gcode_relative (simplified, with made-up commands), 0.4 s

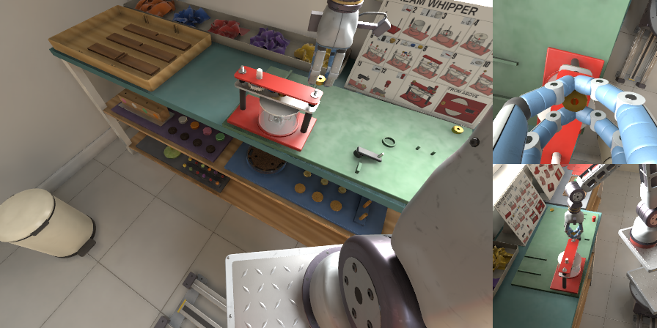R 741 -28 209, 0 0 -100, -95 32 0, 0, tips 19 -6 145, 18 6 145, -18 6 145, -18 -5 146. Head -5 56. Camera 301 184 534, 55 -5 -83, -9 -100 0

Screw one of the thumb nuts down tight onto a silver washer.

G91 G1 X0.1 Y0.4 Z-5.0 A-0.3 B0.1 C0.5 S0.0
